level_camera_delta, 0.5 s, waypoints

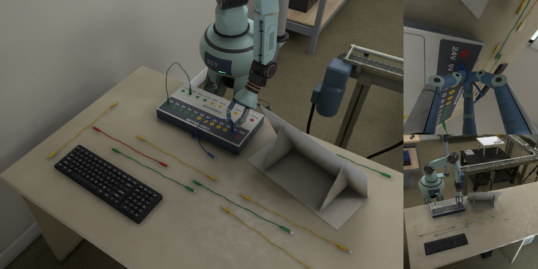R 119 1047 1080, -46 76 -47, -55 -65 -52, 6, tips 0 -18 147, 9 -2 141, -6 -2 141. Base. Camera 1147, 0 71 70, 100 0 0

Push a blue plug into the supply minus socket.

R500505501500500500505t500502499i481498488m519496487 B500500500
